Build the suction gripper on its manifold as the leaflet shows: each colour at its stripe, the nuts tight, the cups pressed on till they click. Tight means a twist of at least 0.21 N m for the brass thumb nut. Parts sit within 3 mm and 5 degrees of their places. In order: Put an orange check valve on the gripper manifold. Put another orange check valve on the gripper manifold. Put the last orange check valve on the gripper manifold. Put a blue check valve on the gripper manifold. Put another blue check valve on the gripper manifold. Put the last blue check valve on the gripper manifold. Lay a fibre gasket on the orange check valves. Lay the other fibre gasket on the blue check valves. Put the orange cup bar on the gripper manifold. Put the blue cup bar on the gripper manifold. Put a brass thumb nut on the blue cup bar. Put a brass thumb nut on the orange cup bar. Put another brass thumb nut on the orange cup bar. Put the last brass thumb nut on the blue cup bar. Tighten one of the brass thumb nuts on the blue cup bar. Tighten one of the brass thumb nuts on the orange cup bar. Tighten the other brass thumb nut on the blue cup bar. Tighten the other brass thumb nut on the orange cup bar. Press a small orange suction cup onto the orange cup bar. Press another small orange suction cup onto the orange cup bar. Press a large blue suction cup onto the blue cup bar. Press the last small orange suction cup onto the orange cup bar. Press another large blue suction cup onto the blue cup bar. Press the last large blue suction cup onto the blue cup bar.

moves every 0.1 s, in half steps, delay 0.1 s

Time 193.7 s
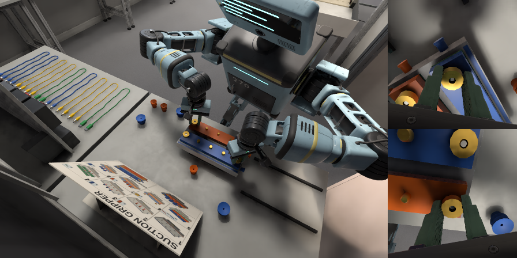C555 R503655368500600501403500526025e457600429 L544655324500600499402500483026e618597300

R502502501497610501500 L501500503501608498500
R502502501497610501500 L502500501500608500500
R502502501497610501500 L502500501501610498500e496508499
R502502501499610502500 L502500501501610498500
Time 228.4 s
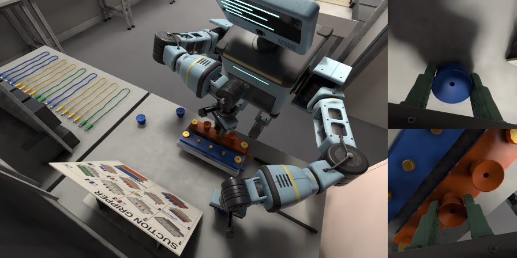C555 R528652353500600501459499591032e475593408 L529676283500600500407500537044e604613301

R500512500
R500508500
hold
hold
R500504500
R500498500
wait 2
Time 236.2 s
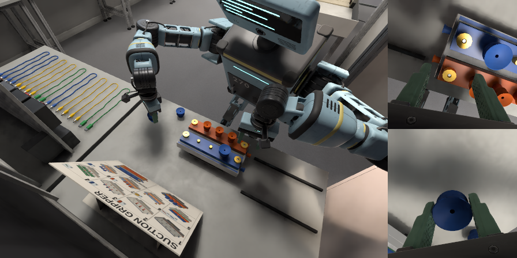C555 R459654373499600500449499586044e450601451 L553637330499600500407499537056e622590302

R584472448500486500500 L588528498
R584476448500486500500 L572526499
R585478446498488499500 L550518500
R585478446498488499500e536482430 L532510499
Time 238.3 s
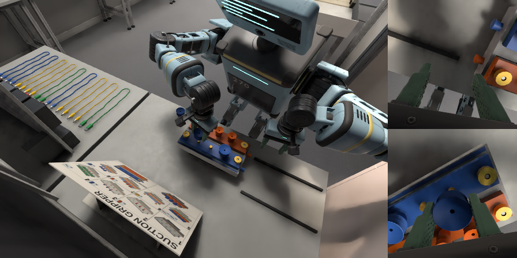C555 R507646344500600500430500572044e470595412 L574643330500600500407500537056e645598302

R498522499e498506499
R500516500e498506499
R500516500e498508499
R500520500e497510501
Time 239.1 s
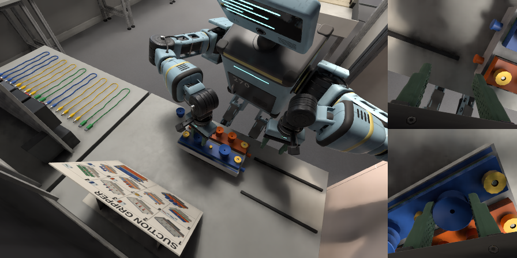C555 R507653344501600500431501572044e469597412 L573643330500600500407500537056e646598302

hold
hold
R500502500
R500498500
hold
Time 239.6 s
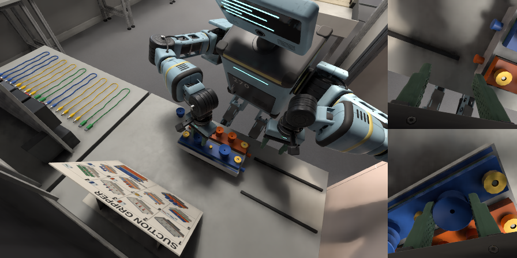C555 R507653344501600499431501572044e469597412 L574643330500600500407500537056e645598302

hold
R500498500500500500514
R500498500500500500512
hold
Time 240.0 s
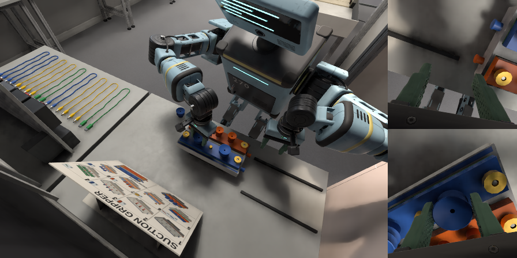C555 R507652344501600499431501572055e469597412 L574643330500600500407500537056e645598302

hold
R500496500
R500480500
R498462503
R495442516
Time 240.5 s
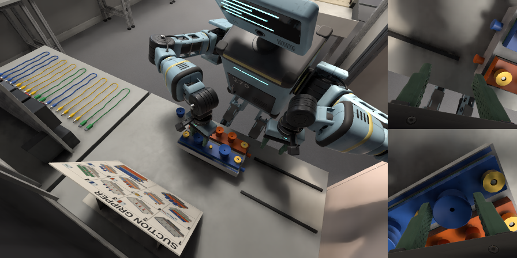C555 R507650344501600499431501572056e469596412 L573643330500600500407500537056e645598302

R488434530502500501504
R478452555
R469480577e457488565
R465506587e451496578
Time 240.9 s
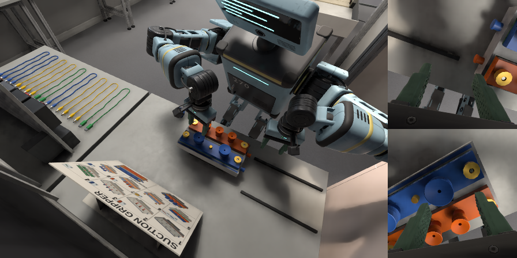C555 R504638354500600500430500572060e464590422 L574643330500600500407500537056e646598302

R465526587
R466538585
R467542584
R468544582
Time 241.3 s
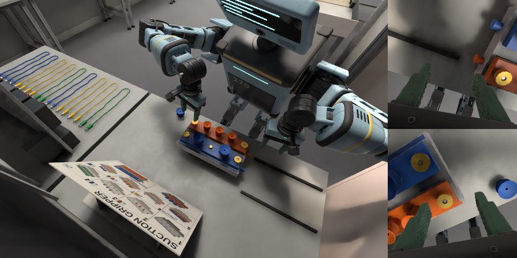C555 R496644373500600500430500572060e454594440 L574643330500600500407500537056e646598302

R469546580
R470550578
R471550574501500498500e484530580
R477546561e491526566
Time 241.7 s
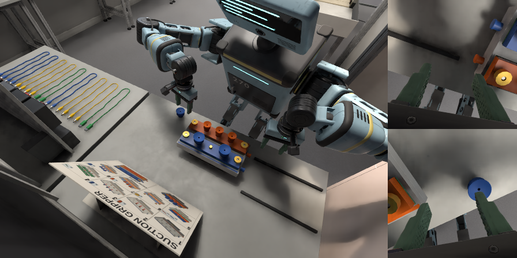C555 R490653388499600500431500572060e450600454 L574643330500600500407500537056e646598302

R483540544e495522547
R491530525e497514529
R497520512
R497508505
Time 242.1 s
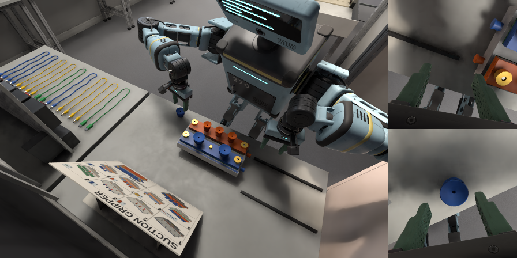C555 R486662399500600500431500572060e448605466 L574643330500600500407500537056e646598302

hold
R500500500
hold
R501504498
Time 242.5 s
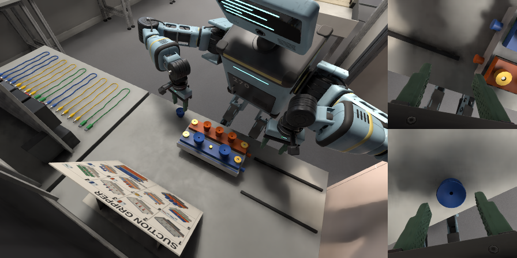C555 R486663399500600500431500572060e448605466 L574643330500600500407500537056e645598302

R499520497
R499540497
R499550497
R501550498
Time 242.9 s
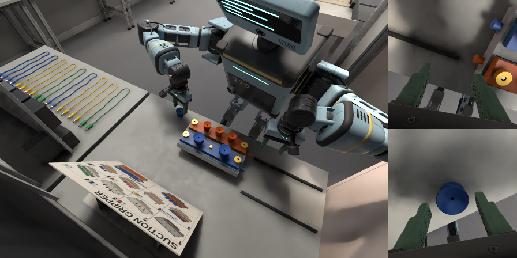C555 R485671398500600500431500572060e448609465 L574643330500600500407500537056e645598302

R500538500
R500522500
R500510500
hold
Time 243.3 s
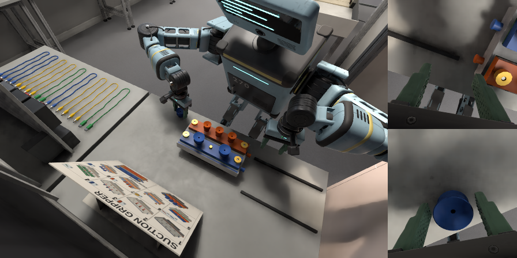C555 R486676398500600500431500572060e448612465 L574643330500600500407500537056e645598302

hold
R500498500500498500475
hold
hold
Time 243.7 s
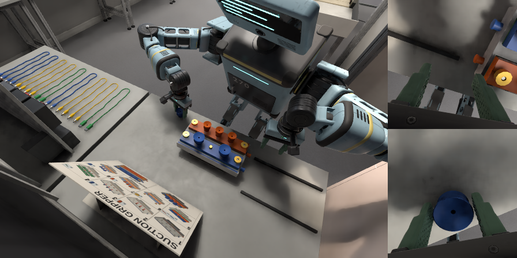C555 R486676398500600500430500572045e448612465 L574643330500600500407500537056e645598302

hold
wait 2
R500480500
R501458498
R504436491e503464492
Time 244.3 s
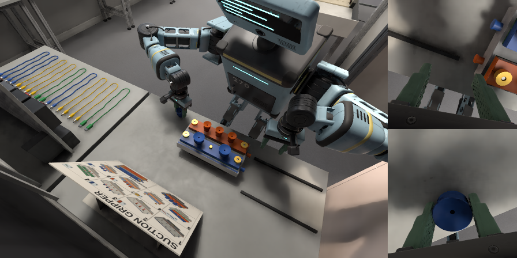C555 R485675398500600500430500572044e448611465 L573643330500600500407500537056e645598302

R508420484e504456483
R514416471500488500500e507456467 Le500500500
R522424459502474501500e508462451
R528436449502466501500e513464437
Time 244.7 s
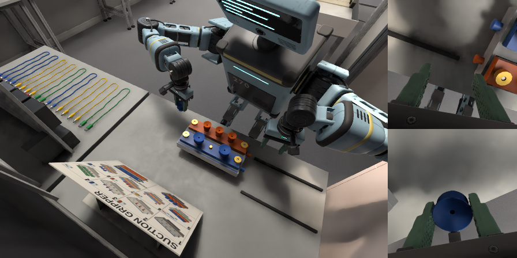C555 R488656393500600500426500567044e449601458 L574643330500600500407500537056e645598302

R532446440500464500500e518468428
R535456432500466500500e521474423
R540466428500466500500e526478419
R542472425500464500500
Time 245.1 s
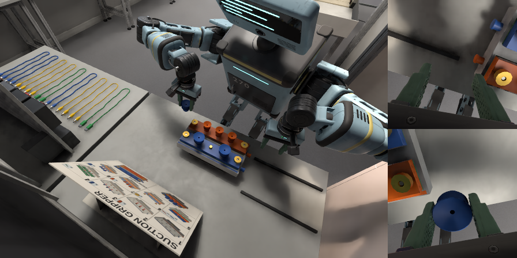C555 R494646382500600500412500548044e452596446 L574643330500600500407500537056e645598302

R540480424500464500500
R541486422500466500500
R541488422499466502500
R541490422499464502500e548496426
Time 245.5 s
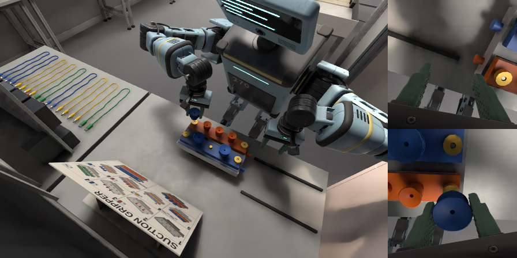C555 R504641365500600501403500522044e460593427 L574643330500600500407500537056e645598302

R543492420500464500500e552494431
R544494421498466499500e554496435
R543498423497466501500
R535504435499470502500
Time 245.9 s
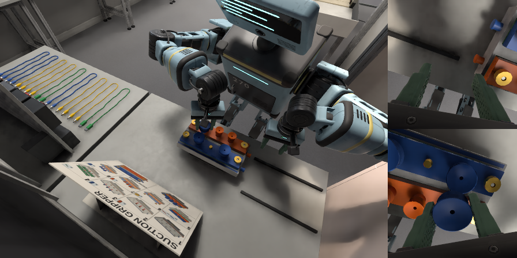C555 R514639346500600501400500492044e475593408 L574643330500600500407500537056e645598302

R526508450499478502500
R515510469497486501500
R507512486498490499500
R502508494
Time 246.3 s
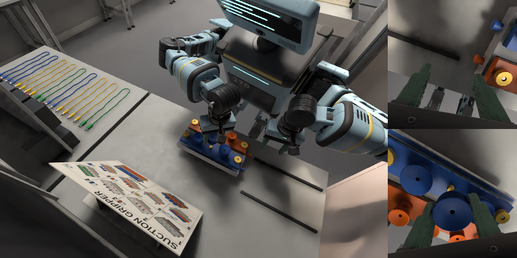C555 R519641336500600500403500477044e481595402 L574643330500600500407500537056e645598302

hold
hold
hold
R500506507
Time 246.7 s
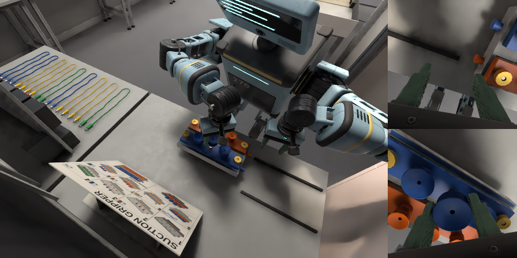C555 R519642336500600500403500475044e481595402 L574643330500600500407500537056e645598302

R501514513499500497500
R500518512
R498520506
R500524500501500498500
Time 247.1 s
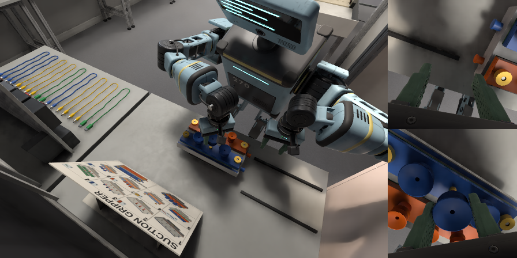C555 R519645338501600499403501476044e478597403 L573643330500600500407500537056e646598302

R500524500
R500520500
R500518500
R500518500
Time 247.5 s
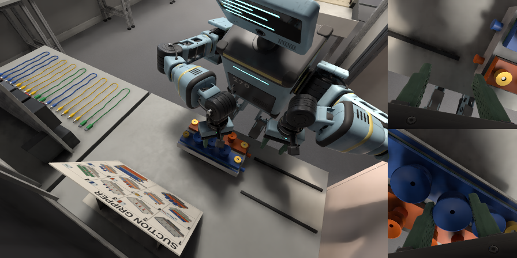C555 R519649338502600500403502476044e478600403 L574643330500600500407500537056e646598302

R500518500
R500516500e497498501
R500512500e498500503
R500508500
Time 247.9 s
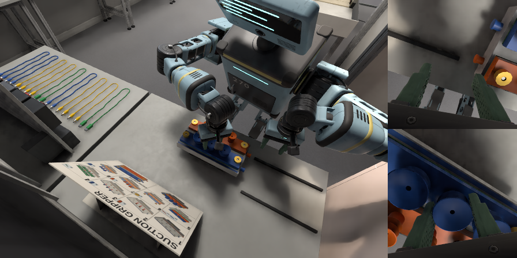C555 R519653337503600500403502476044e477601403 L574643330500600500407500537056e645598302

hold
hold
R502502501
R500498500
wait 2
R500496500499500504514
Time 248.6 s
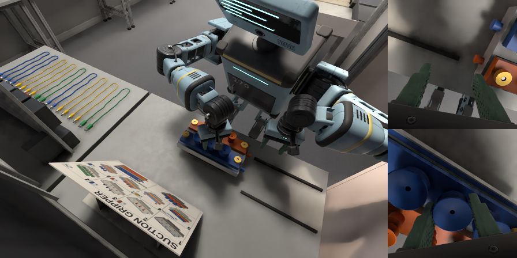C555 R519653337503600500403503476044e477601403 L573643330500600500407500537056e645598302

R500496500498500503512
R502498501
hold
R497490501502500501500
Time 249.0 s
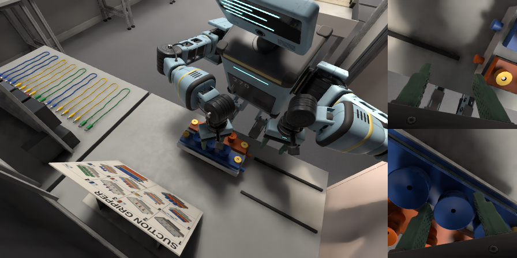C555 R520652337502600499403502476056e477601403 L574643330500600500407500537056e645598302

R497472501
R495450504
R488430511
R473422523501500503500e488456526
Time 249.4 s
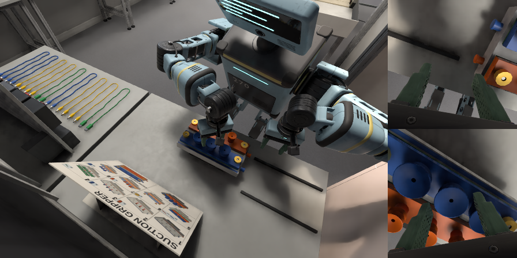C555 R518644338502600500403502475056e478598403 L574643330500600500407500537056e645598302

R460426536e478454538
R455436540
R460450536
R470466528502500501500
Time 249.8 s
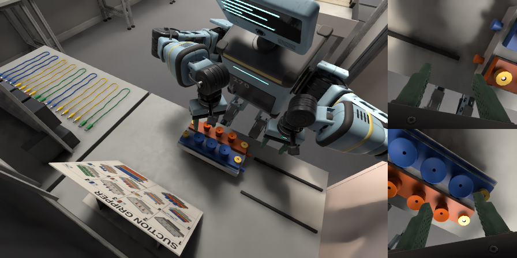C555 R509628347501600499403501475056e472588413 L573643330500600500407500537056e646598302

R479480517
R490490508
R498496503
hold
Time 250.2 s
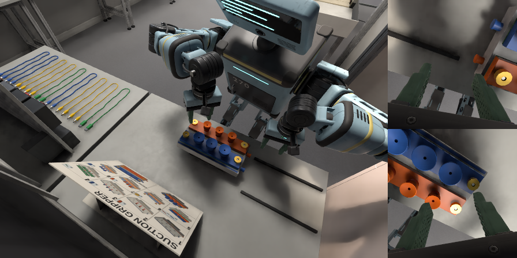C555 R506625349500600500403500475056e470587415 L574643330500600500407500537056e646598302

hold
hold
hold
hold
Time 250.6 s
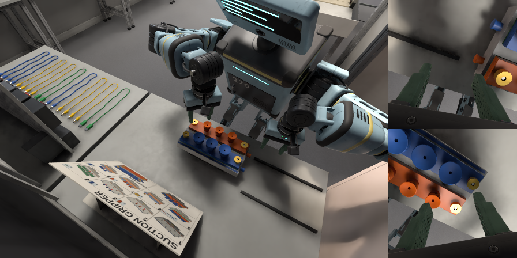C555 R506625349500600500403500475056e470587415 L574643330500600500407500537056e645598302

hold
hold
hold
hold
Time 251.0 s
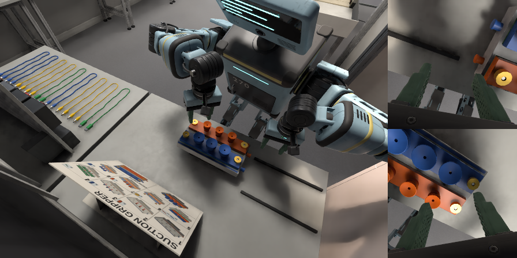C555 R506625349500600500403500475056e470587415 L574643330500600500407500537056e645598302

done
